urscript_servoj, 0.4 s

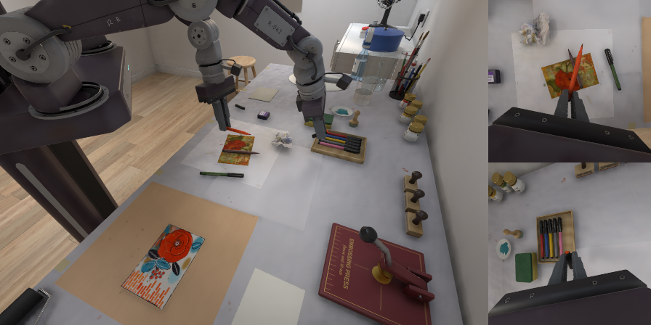R joints 9 69 56 3 33 -153, 659 -273 84, 38 -3 -93, -57 -79 -21, 13. L joints -40 51 94 8 25 -27, 401 -122 78, 9 -15 -98, -87 -50 0, 9. Torso joints 655. Camera 257 -728 482, 24 70 -68, 94 -34 -2
servoj([0.1535, 1.2056, 0.9722, 0.0522, 0.5748, -2.6720]) # right
rq_move(224) # right
servoj([-0.7029, 0.8984, 1.6373, 0.1458, 0.4416, -0.4740]) # left
rq_move(234) # left
set_torso([0.655])

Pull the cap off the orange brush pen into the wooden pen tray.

servoj([0.1564, 1.4079, 0.7012, 0.0815, 0.5559, -2.7472]) # right
rq_move(255) # right
servoj([-0.7028, 0.8987, 1.6368, 0.1465, 0.4425, -0.4747]) # left
rq_move(255) # left
